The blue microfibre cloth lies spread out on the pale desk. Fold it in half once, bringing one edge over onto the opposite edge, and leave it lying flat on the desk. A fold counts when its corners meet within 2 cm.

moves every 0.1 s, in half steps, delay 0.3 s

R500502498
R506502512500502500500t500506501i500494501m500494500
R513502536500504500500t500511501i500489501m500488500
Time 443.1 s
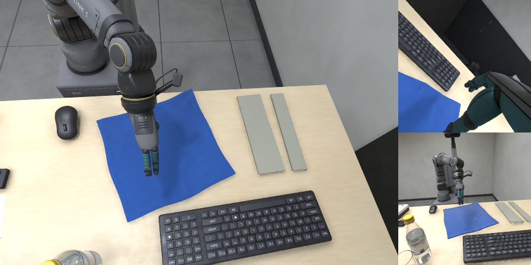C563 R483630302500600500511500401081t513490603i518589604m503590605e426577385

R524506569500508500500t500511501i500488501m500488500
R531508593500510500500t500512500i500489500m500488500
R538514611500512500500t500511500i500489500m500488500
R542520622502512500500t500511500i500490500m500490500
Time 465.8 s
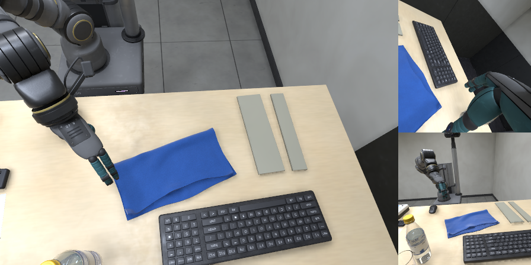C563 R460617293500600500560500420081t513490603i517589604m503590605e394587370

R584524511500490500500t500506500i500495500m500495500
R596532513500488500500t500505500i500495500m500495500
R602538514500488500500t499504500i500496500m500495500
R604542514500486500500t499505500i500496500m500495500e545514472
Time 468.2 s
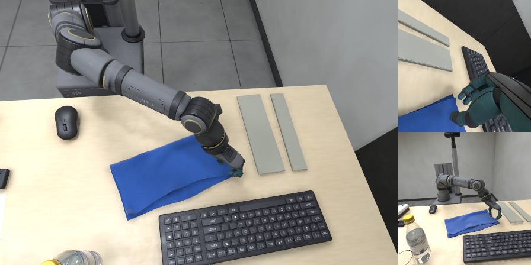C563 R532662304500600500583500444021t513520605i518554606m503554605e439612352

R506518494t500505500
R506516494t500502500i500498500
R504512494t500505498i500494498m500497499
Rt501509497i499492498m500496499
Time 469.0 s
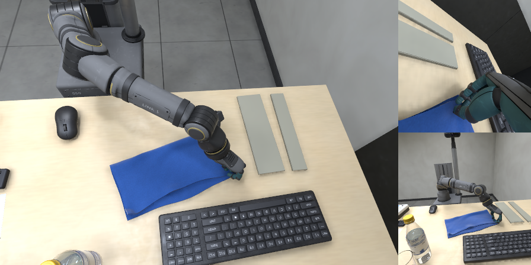C563 R534668304500600500583500444000t513532603i518543604m503545605e442616352

Rt500499500
Rt500499500i500499500
Rt500498501i500500501m500501501
R496492496t500498501
R490476494500502500500
R476456487500510500500
R459442481500524500500m500499500
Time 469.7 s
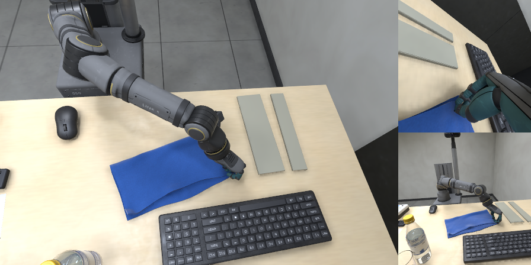C563 R534668304500600500583500444000t513532604i517543605m503544605e442616352

R441440472500536500500i500505500m500503500
R427444467500544500500
R417454463500548500500e451440516
R411464461500548502500
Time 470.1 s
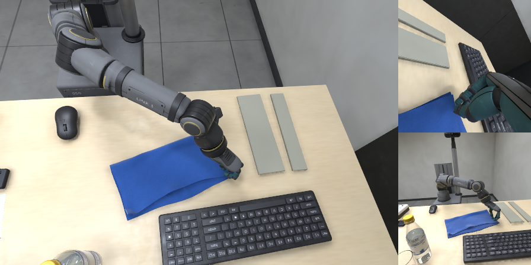C563 R530661302500600500578500438000t513531604i517543605m503544605e439612352

R407472461500548502500
R405478461502548502500
R403486459500548500500
R403492459500548500500
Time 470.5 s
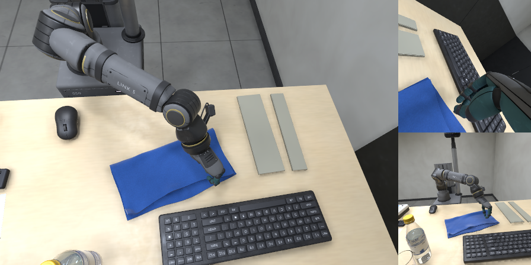C563 R516654297500600500559500419004t513531604i517548605m503547605e432602355

R403496459500548500500
R403500459502548500500
R405506461502548500500e474480513
R405512459500548500500
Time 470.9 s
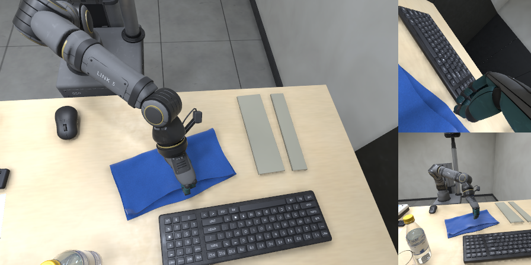C563 R500651290500600500535500406004t513531604i517548605m503547605e426596358

R407518461500546502500
R413522463500544502500
R421528467500540502500
R431534470500534500500
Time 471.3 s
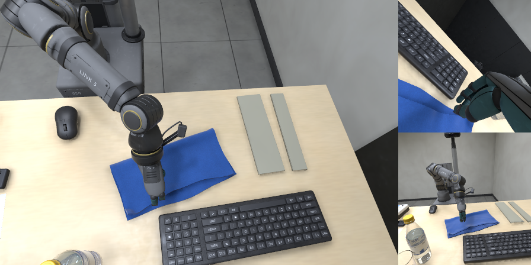C563 R484652284501600500508500400004t513531604i517548605m503547605e422593360

R447542476500524500500
R463546481
R477546485
R486542488
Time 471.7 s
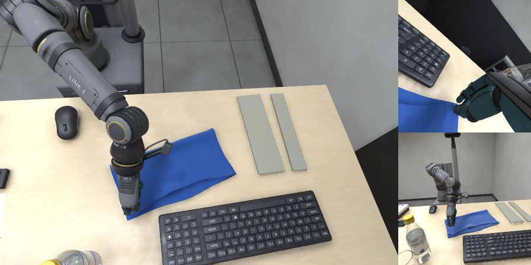C563 R472656279500600500486500401004t513531604i517548605m503547605e420592360

R492536488
R496530488
R496524488
R496520488
